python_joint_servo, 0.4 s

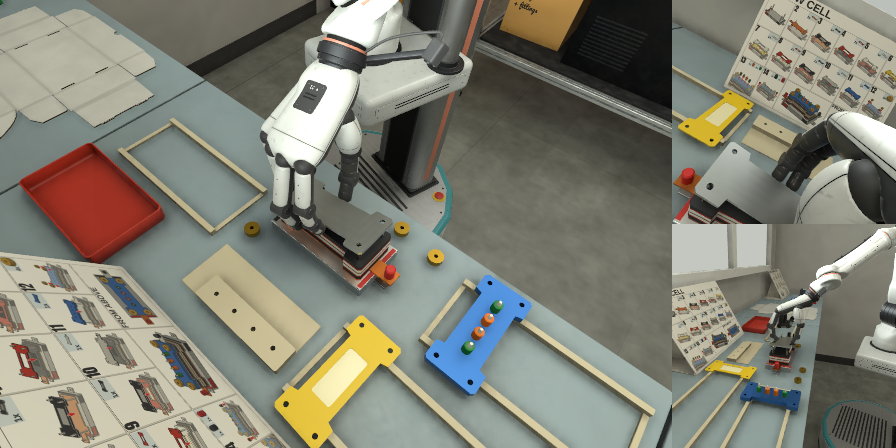R joints -52 4 119 -44 27 62, 442 441 88, -3 19 -98, 96 28 3, 52, tips 21 30 177, 34 103 178, 9 103 178, -14 57 94, -31 55 85. Torso joints 428. Base. Camera 632 753 561, -32 -48 -82, -85 53 2
arm.servo_j([-0.899, 0.066, 2.082, -0.760, 0.474, 1.075])
arm.gripper.move(0.052)
arm.move_thumb(0.021, 0.030, 0.177)
arm.move_index(0.034, 0.103, 0.178)
arm.move_middle(0.009, 0.103, 0.178)
arm.move_ring(-0.014, 0.057, 0.094)
arm.move_little(-0.031, 0.055, 0.085)
torso.move(0.428)
base.move(0.000, 0.000, 0.000)

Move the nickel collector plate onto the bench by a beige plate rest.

arm.servo_j([-0.914, 0.073, 2.058, -0.788, 0.525, 1.063])
arm.gripper.move(0.035)
arm.move_thumb(0.023, 0.049, 0.173)
arm.move_index(0.033, 0.094, 0.177)
arm.move_middle(0.009, 0.095, 0.176)
arm.move_ring(-0.014, 0.057, 0.090)
arm.move_little(-0.030, 0.056, 0.081)
